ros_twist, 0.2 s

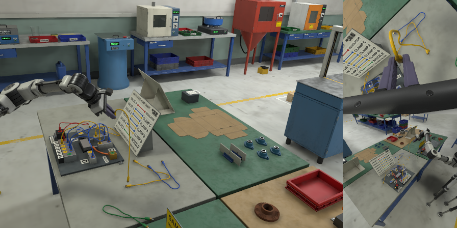R 868 53 428, 62 17 -76, -20 -91 -36, 13. Base. Camera 650 -1139 1003, 35 83 -43, 93 -36 5

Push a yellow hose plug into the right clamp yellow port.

twist: {linear: {x: 0.001, y: 0.013, z: 0.004}, angular: {x: 0.54, y: -0.12, z: -0.40}}
gripper: {position: 0.001}
cmd_vel: {linear: {x: 0.000, y: 0.000}, angular: {z: 0.00}}
